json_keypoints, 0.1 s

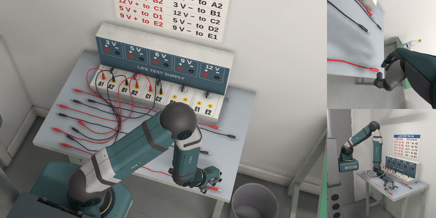R 339 -325 37, -13 -27 -95, 88 -47 1, 10, tips 17 29 106, 18 65 107, 7 43 74. Base. Camera -316 -374 1517, 52 20 -83, 36 -93 0
{"arm": {"points": [354.4, -292.3, 151.4, 325.9, -317.7, 36.7, 352.2, -331.5, 37.1], "thumb": [17.5, 29.3, 106.0], "index": [17.9, 64.7, 107.2], "middle": [6.5, 43.3, 73.7]}, "base": [0.0, 0.0, 0.000]}

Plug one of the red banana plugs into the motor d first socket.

{"arm": {"points": [351.8, -295.3, 134.6, 322.1, -321.5, 20.4, 348.2, -335.2, 20.5], "thumb": [17.5, 29.1, 106.2], "index": [17.9, 64.8, 107.2], "middle": [6.5, 43.3, 73.8]}}
